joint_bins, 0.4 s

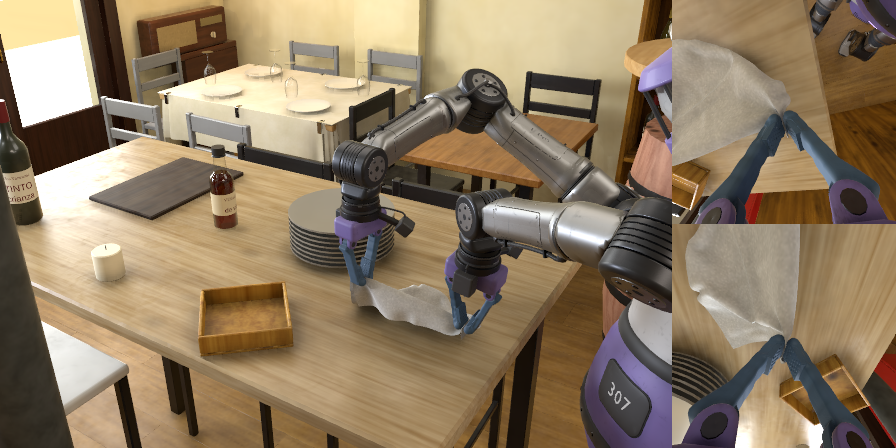R joints -47 142 50 90 123 -82 92, 518 -270 102, 0 0 -100, 82 58 0, 2. L joints 129 -8 -109 88 -49 64 -57, 374 -133 74, 3 -13 -99, -66 74 -12, 2. Torso joints 281. Camera 738 739 711, -16 -88 -44, -98 19 -3

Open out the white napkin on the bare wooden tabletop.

128 128 128 128 128 128 128 1 128 128 128 128 128 128 128 4 128
